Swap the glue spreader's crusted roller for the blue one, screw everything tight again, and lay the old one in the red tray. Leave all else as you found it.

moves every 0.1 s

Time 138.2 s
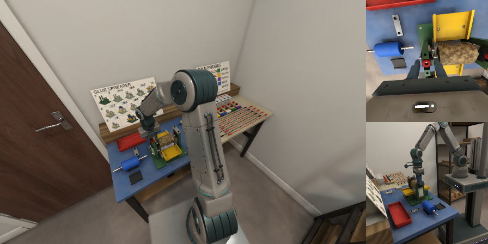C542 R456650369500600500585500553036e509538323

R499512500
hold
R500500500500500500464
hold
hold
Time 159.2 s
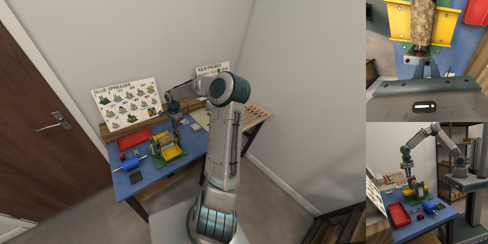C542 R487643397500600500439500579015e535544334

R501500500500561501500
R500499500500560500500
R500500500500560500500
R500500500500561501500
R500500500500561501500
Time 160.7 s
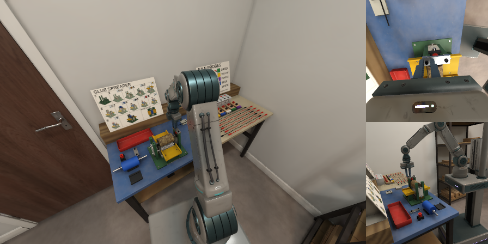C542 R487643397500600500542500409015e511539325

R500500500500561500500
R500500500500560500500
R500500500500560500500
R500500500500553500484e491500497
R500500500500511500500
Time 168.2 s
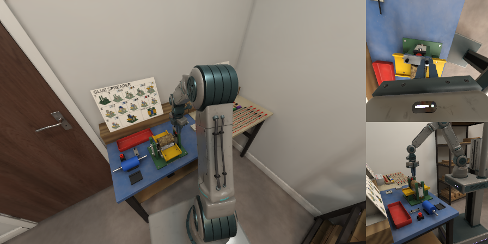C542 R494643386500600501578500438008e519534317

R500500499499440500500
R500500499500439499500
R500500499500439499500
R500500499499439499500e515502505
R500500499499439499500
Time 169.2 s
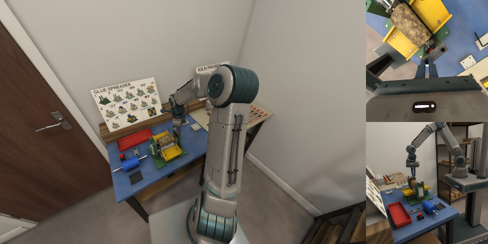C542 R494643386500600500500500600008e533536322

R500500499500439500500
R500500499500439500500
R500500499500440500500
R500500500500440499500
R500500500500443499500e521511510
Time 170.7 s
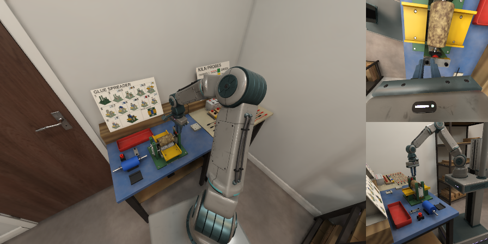C542 R494642386500600500441500581016e539538325

R500500500500560500500
R500500500500560500500
R500500500500561500500
R500500499500561501500
R500499500500561501500e489497496
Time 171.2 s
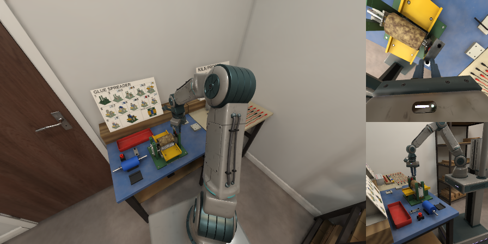C542 R494643386500600500547500588016e529535321

R501500500500560500500
R500500500500560500500
R499500499500561501500
R500500500500561501500
R501500500500561501500
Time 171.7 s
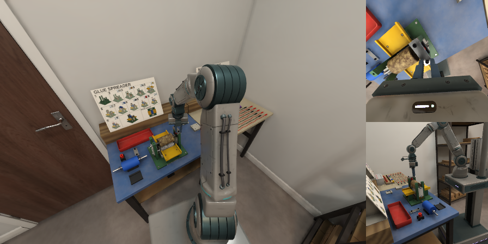C542 R494643386500600500600500496016e523534319

R500500500500561500500
R500500500500560500500
R500500500500560500500
R500500500500561501500e492500497
R500500500501561501500
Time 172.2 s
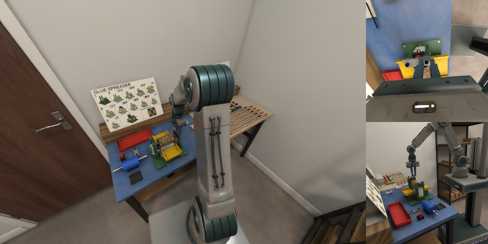C542 R494643386500600500540500408016e517534317

R500500500500561500500
R500500500500560500500
R500500500500560501500
R500500500500553501484
R500500500500511500500
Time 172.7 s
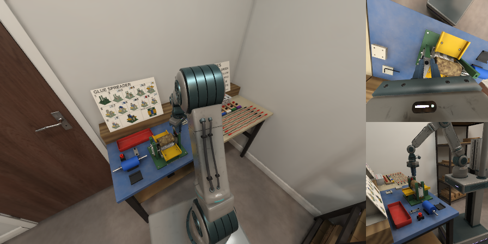C542 R494643386499600500438499422012e511534315

R500500500500466499500
R500500499500443499500
R499500499500438500500e514499504
R499500499500438500500
R499500499500438500500
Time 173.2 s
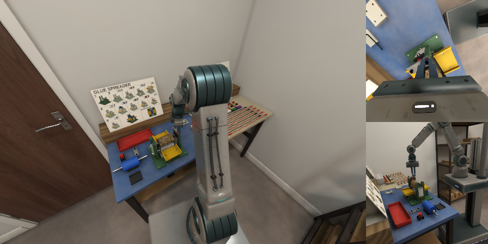C542 R494643386500600500521500402008e516534316

R499500499500438499500
R499500499499439499500
R500500499499439499500
R500500499499438500500
R500500498500438500500
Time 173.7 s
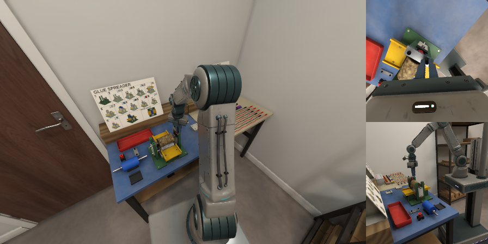C542 R494643386500600500597500477008e521534318

R500500498500439499500e515502504
R500500498499439499500
R500500498499439499500
R500500498499439499500
R500500499499439499500
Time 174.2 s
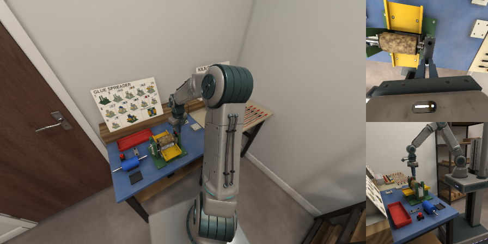C542 R494643386500600501563500578008e529535320

R500500499499439499500
R500500499500439500500
R500500499500439500500e519505506
R500500499500439499500
R500500499500439499500
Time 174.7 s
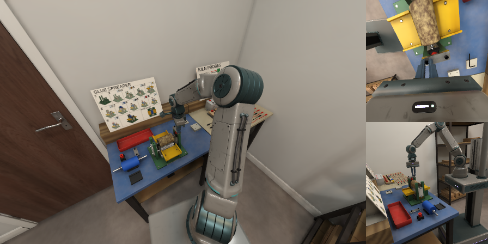C542 R494643386500600500457500590008e537538324

R500500499500440500500
R500500500499440500500
R500500500499443499500e522511510
R500500500500464500500
R500500500500487501500
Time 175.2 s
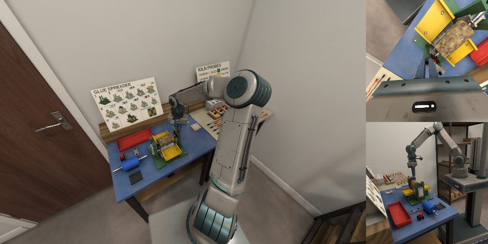C542 R494643386500600500401500515008e546542328

hold
R500500500500500500500
R500500500500504500515
R500500500500525500508
R500500500500548500500
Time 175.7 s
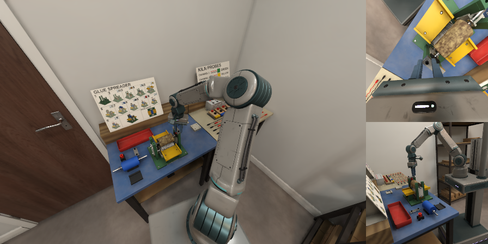C542 R494643386500600500404500527023e545541327

R500500500500559500500
R500500500500560500500
R500500500500560500500
R500499500501561501500
R500499500501561501500
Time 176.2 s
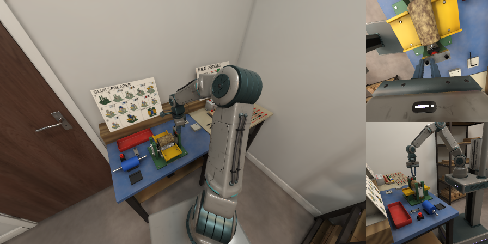C542 R494643386500600500481500598016e534537323

R500500499500561500500
R500500500499561500500
R500500500500560501500e489498497
R501500500500560501500
R501500500500561501500
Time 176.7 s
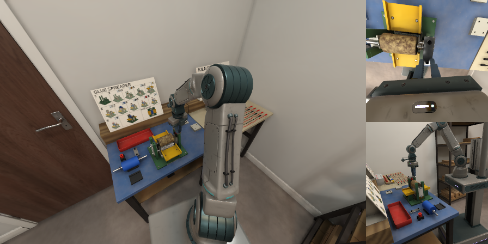C542 R494643386500600500580500559016e527535320

R499500500500561500500
R499500499500560500500
R500500500500560501500
R501500500500561501500
R500500500500561500500
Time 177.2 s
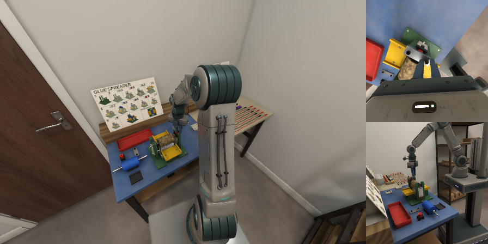C542 R494643386500600500588500453016e520534318

R500500500500561500500
R500500500500561501500
R500500500500561501500e493500497
R500500500500560500500
R500500500500560500500
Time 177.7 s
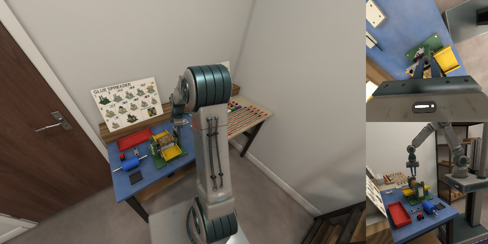C542 R494643386500600500496500400016e515534316

R500500500501561500500
R500500500501553500484
R500500500500511500500
R500500499499466500500
R500500499500443500500
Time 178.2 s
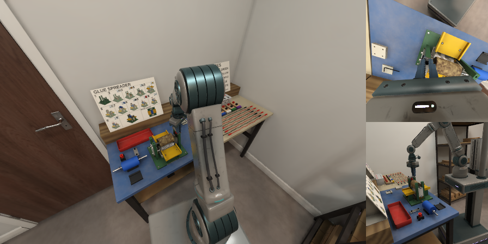C542 R494643386500600500455500411008e512534315

R500500499500438500500
R500500499500438499500
R500500499499439499500e514500505
R500500499499439499500
R500500499499439500500
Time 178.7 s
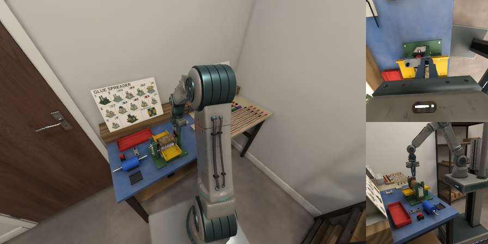C542 R494643386500600500562500421008e518534317

R500500499500439500500
R500500499500439499500
R500500499500439499500
R500500499499439499500
R500500499499439499500
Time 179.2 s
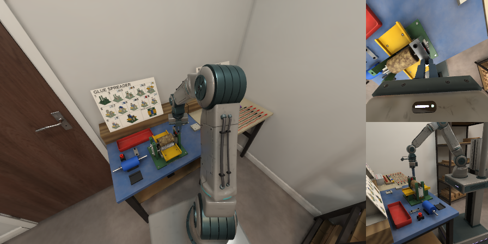C542 R494643386500600501598500522008e524534319

R500500499500439499500
R500500499500439499500e516503505
R500500499500440499500
R500500499499440499500
R500500499499439499500
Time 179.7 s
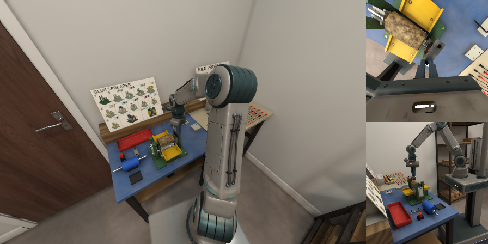C542 R494643386500600500523500597008e532536322

R500500499500439499500
R500500499500439500500
R500500499500439500500e521507508
R500500499500439500500
R500500500500440499500
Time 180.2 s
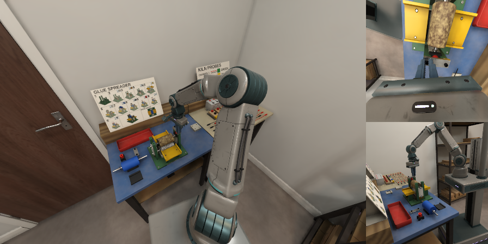C542 R494643386500600500422500562008e541539325

R500500500500444499500
R500500500499464500500
hold
R500500500500498500500
hold
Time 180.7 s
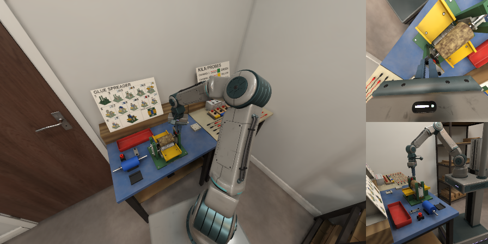C542 R494643386500600500401500513008e546542328

R500500500500504500514
R500500500500525500507
R500500500500548501500
R499499499500559501500
R500500500500561500500
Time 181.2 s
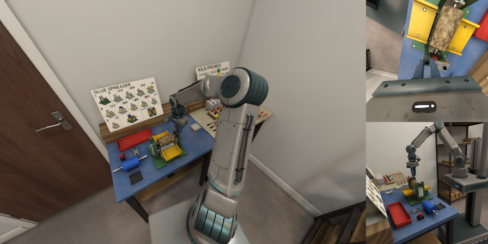C542 R494643386499600500424500565015e540539325

R500500500500560500500
R500500500500560500500
R500499500500561500500e486496494
R500500500500561501500
R500500500500561501500
